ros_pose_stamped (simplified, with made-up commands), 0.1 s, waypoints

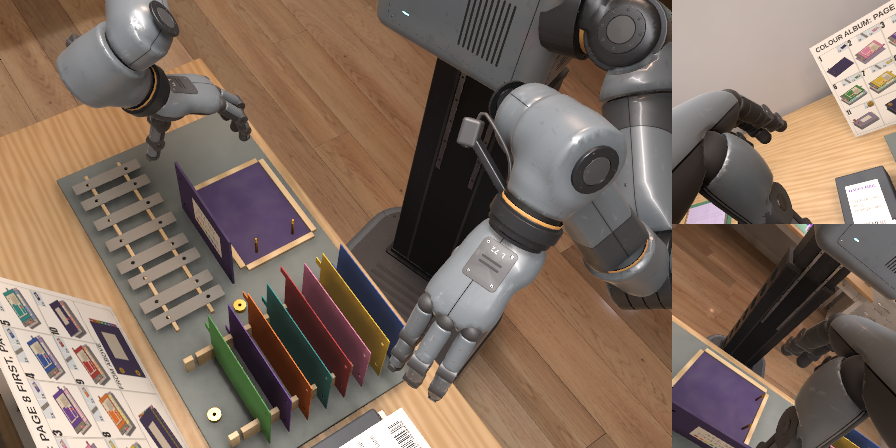R 464 -184 283, 0 0 -100, -96 29 0, 96, tips 17 -13 122, 29 106 123, 6 107 125, -18 107 121. L 547 260 415, 0 0 -100, -100 0 0, 96, tips 17 13 122, 29 -106 123, 6 -107 125, -18 -107 121. Camera 903 357 1091, -47 -31 -83, -63 77 6
right_pose: {position: {x: 0.4640, y: -0.1844, z: 0.2831}, orientation: {x: 0.595, y: -0.804, z: 0.001, w: 0.001}}
right_gripper: {position: 0.0960}
right_thumb: {thumb_x: 0.0169, thumb_y: -0.0127, thumb_z: 0.1219}
right_index: {index_x: 0.0291, index_y: 0.1060, index_z: 0.1235}
right_middle: {middle_x: 0.0056, middle_y: 0.1069, middle_z: 0.1246}
right_ring: {ring_x: -0.0180, ring_y: 0.1069, ring_z: 0.1211}
left_pose: {position: {x: 0.5473, y: 0.2603, z: 0.4153}, orientation: {x: 0.707, y: -0.707, z: 0.000, w: 0.000}}
left_gripper: {position: 0.0960}
left_thumb: {thumb_x: 0.0169, thumb_y: 0.0126, thumb_z: 0.1220}
left_index: {index_x: 0.0291, index_y: -0.1060, index_z: 0.1235}
left_middle: {middle_x: 0.0056, middle_y: -0.1069, middle_z: 0.1246}
left_ring: {ring_x: -0.0180, ring_y: -0.1070, ring_z: 0.1210}

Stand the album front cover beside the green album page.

right_pose: {position: {x: 0.4648, y: -0.1845, z: 0.2735}, orientation: {x: 0.593, y: -0.805, z: 0.002, w: -0.001}}
right_gripper: {position: 0.0944}
right_thumb: {thumb_x: 0.0169, thumb_y: -0.0072, thumb_z: 0.1235}
right_index: {index_x: 0.0286, index_y: 0.1005, index_z: 0.1245}
right_middle: {middle_x: 0.0056, middle_y: 0.1009, middle_z: 0.1246}
right_ring: {ring_x: -0.0175, ring_y: 0.1009, ring_z: 0.1211}
left_pose: {position: {x: 0.5477, y: 0.2608, z: 0.4152}, orientation: {x: 0.707, y: -0.707, z: 0.000, w: 0.000}}
